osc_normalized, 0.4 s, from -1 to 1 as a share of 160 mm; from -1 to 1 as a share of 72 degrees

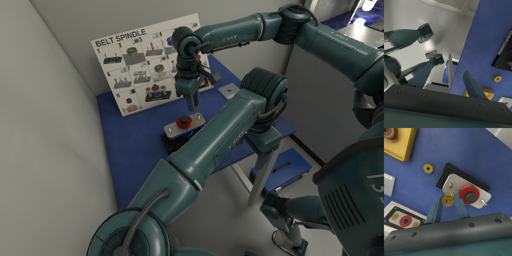R 529 -124 117, 1 1 -100, -13 99 0, 29. L 305 -26 118, 0 0 -100, 84 -55 0, 74. Base. Camera 259 245 545, 40 -50 -77, -85 -51 -11

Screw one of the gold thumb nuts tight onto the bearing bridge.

[-0.103, 0.059, -0.068, -0.005, -0.001, 0.230, 0.99, 0.000, 0.000, 0.000, 0.000, 0.000, 0.000, -0.34, 0.000, 0.000, 0.000]
